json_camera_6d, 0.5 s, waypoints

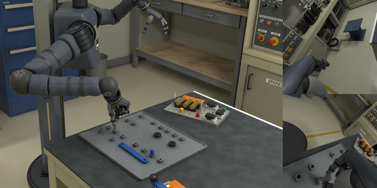R -105 109 1566, -3 91 40, 32 -37 87, 5, tips 15 31 124, 16 59 125, 7 44 72, -10 40 64, -21 39 58. L 76 -346 2133, -3 91 41, -100 -2 -4, 96, tips 15 12 123, 21 -106 124, 4 -106 125, -12 -107 122, -28 -104 102. Base. Camera 802, 3 -91 -41
{"right": {"position": [-0.105, 0.109, 1.566], "rotation": [-0.945, -0.156, 0.286, 0.325, -0.373, 0.869], "gripper": 0.005, "thumb": [0.015, 0.031, 0.124], "index": [0.016, 0.059, 0.125], "middle": [0.007, 0.044, 0.072], "ring": [-0.010, 0.040, 0.064], "little": [-0.021, 0.039, 0.058]}, "left": {"position": [0.076, -0.346, 2.133], "rotation": [0.026, 0.406, -0.913, -0.999, -0.018, -0.037], "gripper": 0.096, "thumb": [0.015, 0.012, 0.123], "index": [0.021, -0.106, 0.124], "middle": [0.004, -0.106, 0.125], "ring": [-0.012, -0.107, 0.122], "little": [-0.028, -0.104, 0.102]}, "base": [0.000, 0.000, 0.000]}

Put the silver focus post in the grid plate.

{"right": {"position": [-0.060, 0.063, 1.585], "rotation": [-0.948, -0.160, 0.275, 0.316, -0.372, 0.873], "gripper": 0.000, "thumb": [0.017, 0.045, 0.120], "index": [0.018, 0.045, 0.120], "middle": [0.007, 0.044, 0.067], "ring": [-0.010, 0.040, 0.059], "little": [-0.021, 0.039, 0.054]}, "left": {"position": [0.076, -0.346, 2.133], "rotation": [0.026, 0.406, -0.914, -0.999, -0.018, -0.037], "gripper": 0.096, "thumb": [0.015, 0.012, 0.123], "index": [0.021, -0.106, 0.124], "middle": [0.004, -0.106, 0.125], "ring": [-0.012, -0.107, 0.122], "little": [-0.028, -0.104, 0.102]}, "base": [0.000, 0.000, 0.000]}
